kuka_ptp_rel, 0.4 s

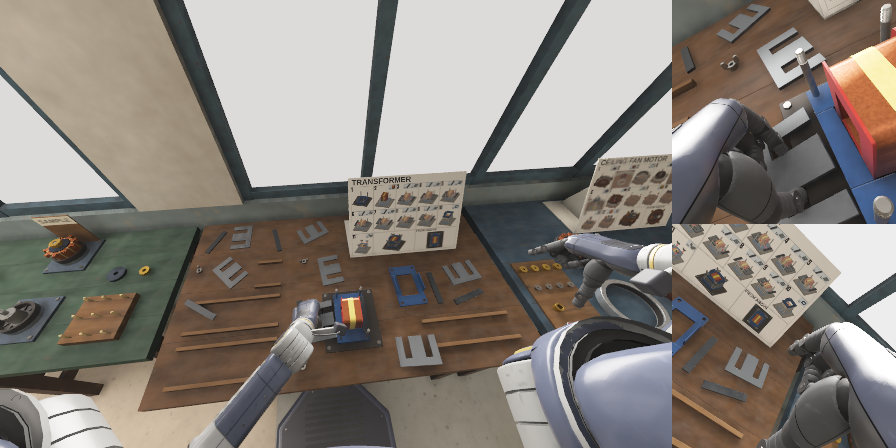R joints 98 44 -31 110 67 -113 -29, 284 -485 1118, 0 0 -100, 100 8 0, 72, tips 15 -12 123, 15 105 124, 6 43 74, -10 40 66, -21 39 60. L joints -39 -16 -4 101 -24 -52 59, 340 16 815, 1 -22 -97, -100 -6 0, 20, tips 15 -23 124, 15 -70 125, 7 -44 65, -9 -41 57, -21 -40 52. Torso joints 679. Base. Camera 108 -10 1540, 65 -7 -76, -10 -99 0

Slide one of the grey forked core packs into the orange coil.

R: GRIP(71.5)
L: PTP_REL {A1 0.04, A2 0.03, A3 0.04, A4 0.79, A5 0.31, A6 -0.70, A7 -0.50}
L: GRIP(4.7)
L: SET_middle({middle_x 0.0, middle_y -1.0, middle_z -0.7})
L: SET_ring({ring_x -0.5, ring_y -3.0, ring_z -2.1})
L: SET_little({little_x -0.5, little_y -1.4, little_z -1.7})
